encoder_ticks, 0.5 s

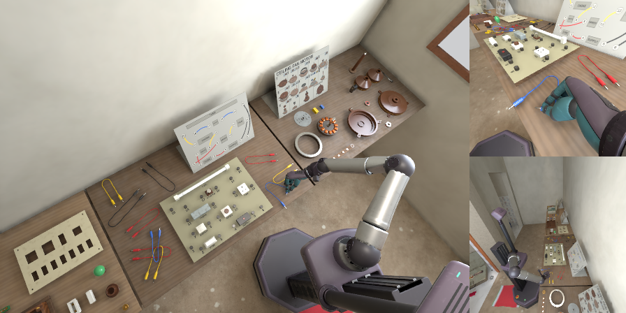R joints 42 68 33 101 22 38 -78, 426 63 24, -49 36 -79, 65 76 -5, 0, tips 14 41 124, 17 50 125, 7 44 63, -10 41 57, -21 40 52. Torso joints 731. Base. Camera 186 567 1323, 36 -20 -91, -30 -95 9
2525,2822,2426,3199,2299,2479,1157,0,14,41,124,17,50,125,7,44,63,-10,41,57,-21,40,52,731,0,0,2048

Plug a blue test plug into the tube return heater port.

2525,2822,2426,3199,2299,2479,1157,42,13,1,126,15,100,126,7,44,72,-10,40,61,-21,41,55,731,0,0,2048
